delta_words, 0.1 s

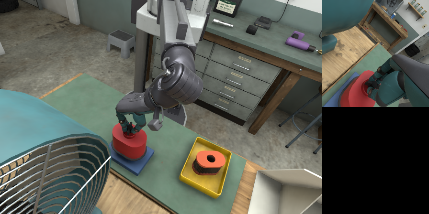R -30 454 352, 0 100 0, -91 0 41, 9, tips 16 35 122, 24 58 122, 7 59 123, -8 29 65, -16 31 56. Camera 610, 9 71 70, 99 -13 0

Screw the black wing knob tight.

R up 1 tipaway 0 close 9t503515494i499495498m499492496r500500498l500500501
